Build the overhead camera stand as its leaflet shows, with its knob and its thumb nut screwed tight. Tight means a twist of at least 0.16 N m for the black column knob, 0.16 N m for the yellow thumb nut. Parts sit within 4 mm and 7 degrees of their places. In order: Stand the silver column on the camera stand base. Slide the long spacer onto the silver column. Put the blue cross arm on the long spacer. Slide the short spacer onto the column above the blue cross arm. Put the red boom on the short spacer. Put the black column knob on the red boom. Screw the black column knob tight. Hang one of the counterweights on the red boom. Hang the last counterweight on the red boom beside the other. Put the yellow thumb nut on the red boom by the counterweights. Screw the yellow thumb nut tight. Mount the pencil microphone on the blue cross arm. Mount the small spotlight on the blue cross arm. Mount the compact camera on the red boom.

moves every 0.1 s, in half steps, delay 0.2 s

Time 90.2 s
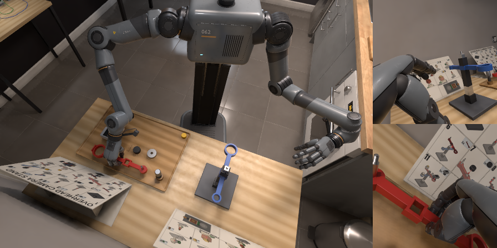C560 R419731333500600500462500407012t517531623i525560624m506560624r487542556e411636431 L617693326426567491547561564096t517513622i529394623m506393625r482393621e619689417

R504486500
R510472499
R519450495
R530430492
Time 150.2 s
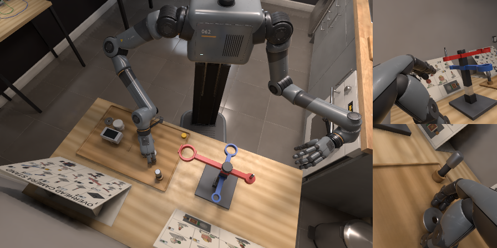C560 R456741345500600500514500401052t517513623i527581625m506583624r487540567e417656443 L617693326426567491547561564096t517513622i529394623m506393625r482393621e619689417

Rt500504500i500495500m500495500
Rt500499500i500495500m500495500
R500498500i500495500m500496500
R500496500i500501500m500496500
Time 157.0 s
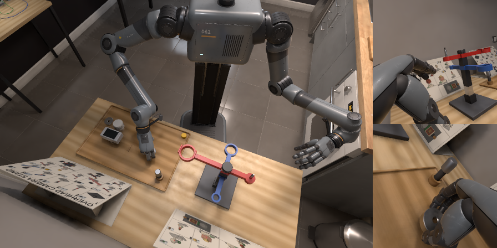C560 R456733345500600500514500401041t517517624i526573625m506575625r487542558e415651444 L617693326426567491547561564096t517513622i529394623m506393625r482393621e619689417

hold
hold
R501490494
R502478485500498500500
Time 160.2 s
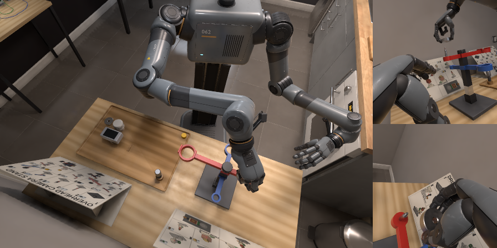C560 R552657294502600499538498408041t517516624i526573625m506575625r487542557e470633368 L617693326426567491547561564096t517513622i529394623m506393625r482393621e619689417

R520518509
R505518503
R500514500
R500506500
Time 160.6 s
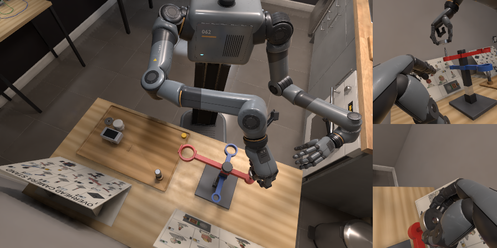C560 R559662296502600498539498408041t517516624i526573625m506575625r487542557e474635368 L617693326426567491547561564096t517513622i529394623m506393625r482393621e619689417

R499502502
hold
hold
hold
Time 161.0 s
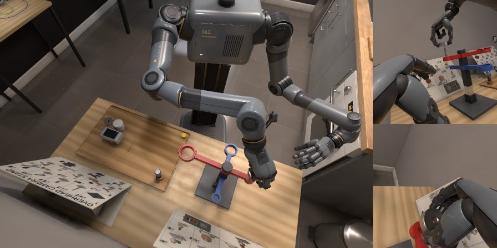C560 R559663296502600498539498408041t517516624i526573625m506575625r487542557e473636368 L617693326426567491547561564096t517513622i529394623m506393625r482393621e619689417

R497500501
R496502500
R498510499
R498516499
R499518502
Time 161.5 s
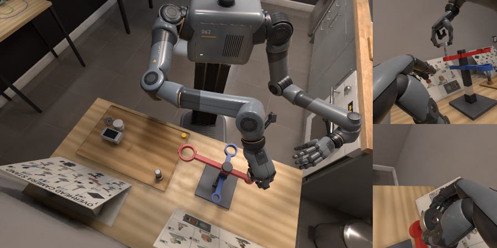C560 R558664296502600498539498408041t517516624i526573625m506575625r487542557e473636368 L617693326426567491547561564096t517513622i529394623m506393625r482393621e619689417

R499516502
R502514501t504530493r500501499
R502512501
R500516500
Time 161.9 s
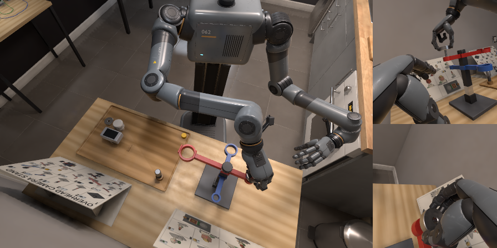C560 R558668296502600498539498408041t517516624i526573625m506575625r486542557e473638368 L617693326426567491547561564096t517513622i529394623m506393625r482393621e619689417

R499522502
R499524502
R500522500
R500514500
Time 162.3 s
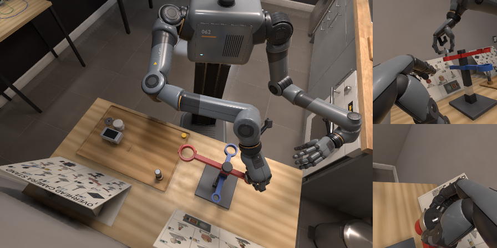C560 R559673296502600498539498408041t517517624i526573625m506575625r486543556e473641369 L617694326426567491547561564096t517513622i529394623m506393625r482393621e619689417

R500506500
R500502500
hold
hold
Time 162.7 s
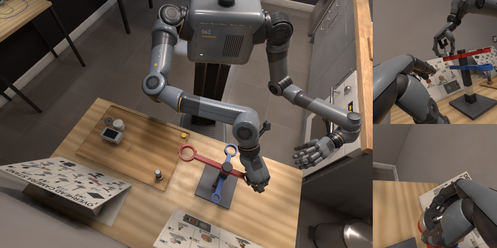C560 R559675296502600498539498408041t518517624i526573625m506575625r486543556e473642369 L617693326426567491547561564096t517513622i529394623m506393625r482393621e619689417

hold
Rt501515498i499492499m500492498
Rt499500500i500499500m500499500
Rt500499500i500501500m500501500
Rt500499500i500502500m500502500
Rt500499500i500502500m500502500
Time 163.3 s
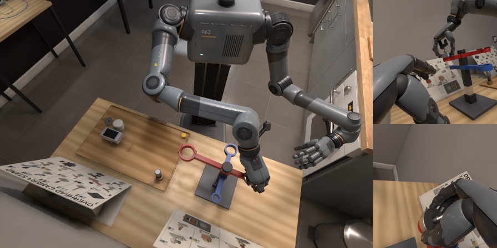C560 R559675296502600498539498408044t517514624i526574625m506576625r486543556e473642369 L617693326426567491547561564096t517513622i529394623m506393625r482393621e619689417

Rt500498500i500502500m500502500
R499500502t500494499i501509499m500508499r500498504
Rt500496499i501510499m500506499r500497506
Rt500498500i501506500r500497507
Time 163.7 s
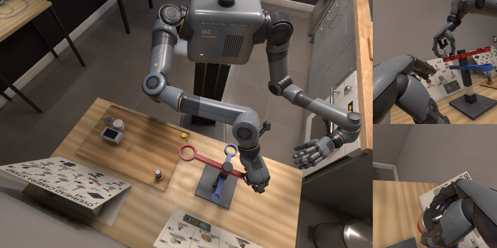C560 R559675296502600498539498408049t517513624i526577625m506578625r486543556e473642369 L617693326426567491547561564096t517513622i529394623m506393625r482393621e619689417

Ri500501500r500499506
R500496500t500496500i500503500m500505500r500500504
R500488500t500493500i501506500m500507500
R496472500501498503500r500500501
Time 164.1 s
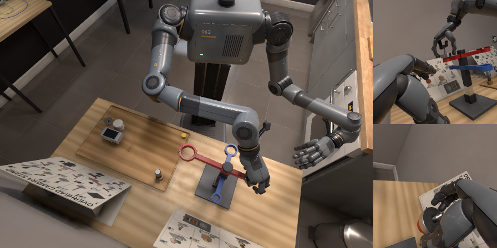C560 R559675296502600498539498408060t517509624i527585625m506585624r487540565e473642369 L617693326426567491547561564096t517513622i529394623m506393625r482393621e619689417

R487458502501494503500r500500501
R473450507500490500500
R450448515500484500500m500501500e446478506
R428458525500476500500
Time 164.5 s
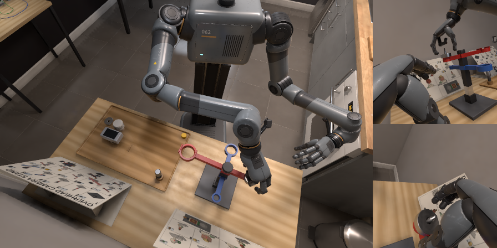C560 R557668296501600499542498409071t517503623i528591625m506590624r487540566e470638369 L617694326426567491547561564096t517513622i529394623m506393625r482393621e619689417

R410474531501472498500
R402490538503470499500t500501500i500499500
R399498543502468501500
R402506545502468501500
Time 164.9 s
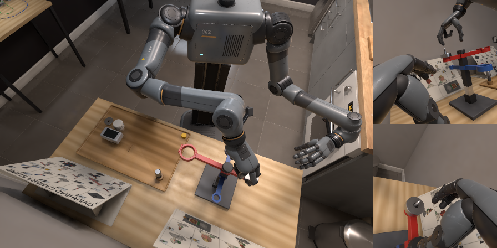C560 R540661302502600498557498418072t517502623i528591625m506591624r487540567e452638375 L617693326426567491547561564096t517513622i529394623m506393625r482393621e619689417

R403512548502468501500
R404518551502468501500
R406522552502468501500
R407524550503468499500
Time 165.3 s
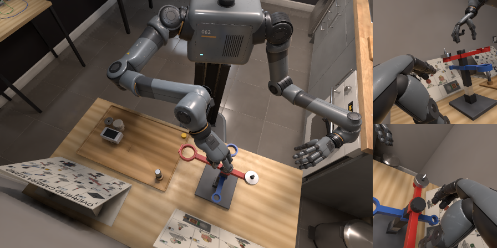C560 R519662311501600498575498434071t517503623i528590625m506591624r487540567e434639388 L617693326426567491547561564096t517513622i529394623m506393625r482393621e619689417

R407528550503468499500
R408532551502468501500e451488569
R410534552502470501500
R409534554502470501500
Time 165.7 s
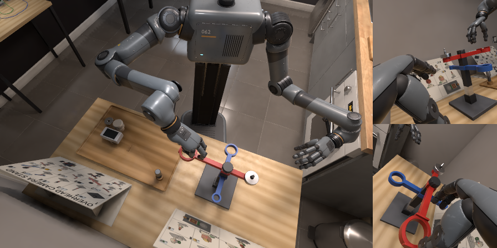C560 R499668322502600499589498454071t517503623i528590625m506591624r487540567e421638403 L617693326426567491547561564096t517513622i529394623m506393625r482393621e619690417

R409536554503468502500
R410538552503468502500
R413538551502468501500
R412540553502468501500
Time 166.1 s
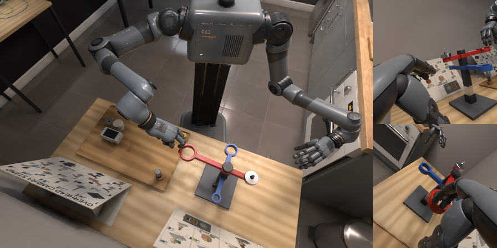C560 R479675334501600499597499476071t517503623i528590625m506591624r487540567e414636417 L617693326426567491547561564096t517513622i529394623m506393625r482393621e619690417

R409540554503468499500
R407542553503470499500
R409544554502470501500e493484533
R411544555502468501500e494484531
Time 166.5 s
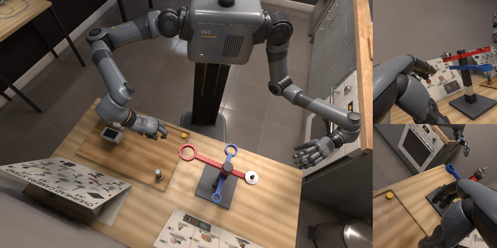C560 R460683345501600500600499499071t517503623i528590625m506591624r487540567e411633428 L617693326426567491547561564096t517513622i529394623m506393625r482393621e619690417

R416544558502468501500e495484529
R418546559502468501500
R416546558501468503500
R417548556501470503500
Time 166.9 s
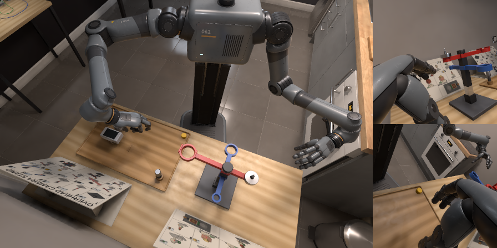C560 R441693357501600500597499523071t517503623i528590625m506591624r487540567e410630434 L617693326426567491547561564096t517513622i529394623m506393625r482393621e619689417

R418548554502470501500
R420548555502468501500
R421550556502468501500
R420552558502470501500
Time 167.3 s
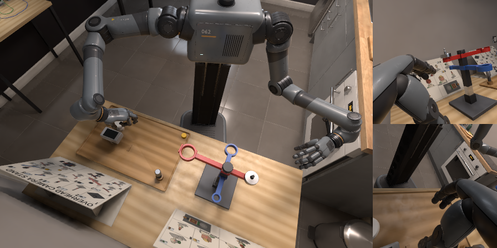C560 R424703369501600500589499545071t517503623i528590625m506591624r487540567e410630438 L617693326426567491547561564096t517513622i529394623m506393625r482393621e619689417

R423552557501470503500
R424552560501468503500
R426554564499468502500
R435554560500472500500
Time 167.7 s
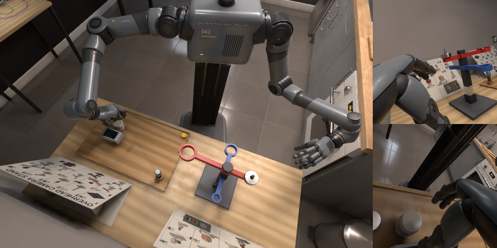C560 R405715382500600500574500567071t517503623i528590625m506591624r487540567e410633440 L617693326426567491547561564096t517513622i529394623m506393625r482393621e619689417

R447552548502476501500
R462544534501484503500
R479534520501490503500
R491524508
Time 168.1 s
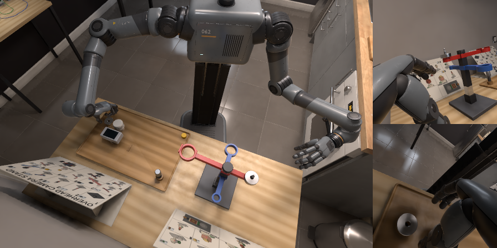C560 R393726393501600500561500579071t517503623i528590625m506591624r487540567e411637442 L617693326426567491547561564096t517513622i529394623m506393625r482393621e619689417

R496514502
R500506500
R500502500
hold
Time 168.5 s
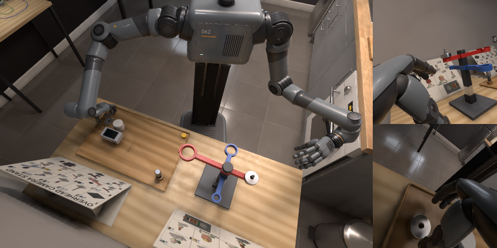C560 R392729394500600500560500580071t517503623i528590625m506591624r487540567e411639441 L617693326426567491547561564096t517513622i529394623m506393625r482393621e619689417

hold
R498508499
R498518499
R499530502
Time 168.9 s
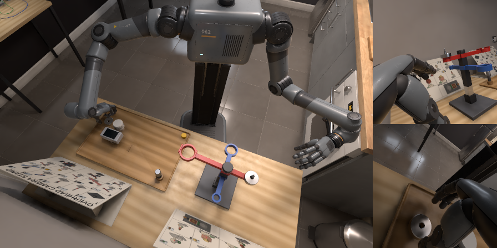C560 R391730394500600500560500580071t517503623i528590625m506591624r487540567e411640441 L617693326426567491547561564096t517513622i529394623m506393625r482393621e619689417

R501538503498500499500
R499538502
R499532502
R498522499
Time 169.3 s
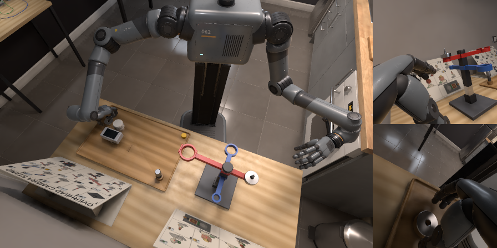C560 R391738394500600500560500580071t517503623i528590625m506591624r487540567e413645439 L617693326426567491547561564096t517513622i529394623m506393625r482393621e619689417

R498512499
hold
hold
Rt500504500i500497500m500497500
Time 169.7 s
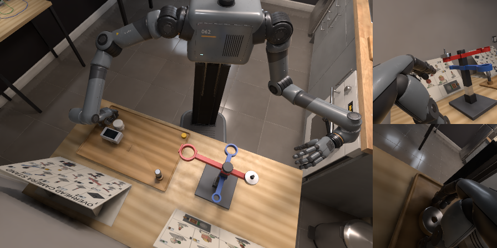C560 R391740394500600500560500580071t517503623i528590625m506591624r487540567e414647438 L617693326426567491547561564096t517513622i529394623m506393625r482393621e619689417

Rt500506500i500495500m500495500
Ri500495500m500495500
Rt500505500i500495500m500495500
Rt500505500i500495500m500495500
Rt500505500i500495500m500495500
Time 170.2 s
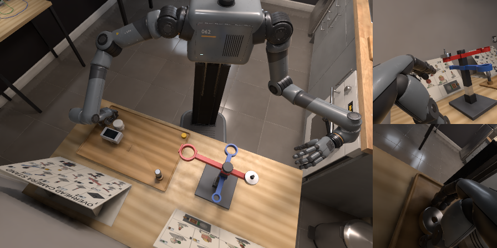C560 R391740394500600500560500580058t517510623i527584625m506585624r487540567e414647438 L617693326426567491547561564096t517513622i529394623m506393625r482393621e619689417

Rt500504500i500495500m500495500
Rt500504500i500495500m500495500
Rt500504500i500495500m500495500
Rt500499500i500495500m500495500
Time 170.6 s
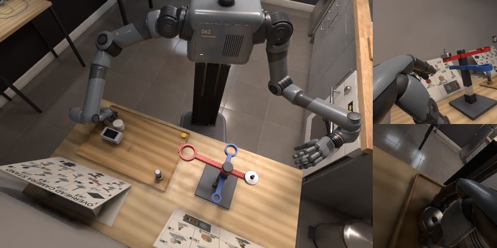C560 R391740394500600500560500580047t517514623i526577625m506578624r487540567e414647438 L617693326426567491547561564096t517513622i529394623m506393625r482393621e619689417

Ri500495500m500495500
Rt500501500i500499500m500501500
Rt500513499i500496499m500497499r500500499
Rt501525496i499492498m500492497r500500497
Rt502530493i499487497m500487496
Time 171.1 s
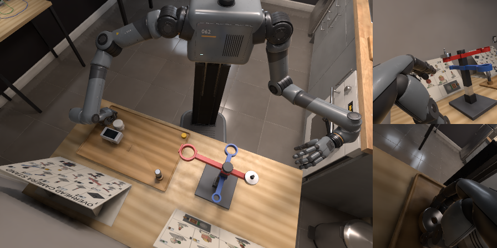C560 R391740394500600500560500580046t517513624i526575625m506576624r487540567e414647438 L617693326426567491547561564096t517513622i529394623m506393625r482393621e619689417

Ri499486497r500500497
Rt503529493i499484497m500485496r500500497
R500498500r500500497
R500496500r500500497
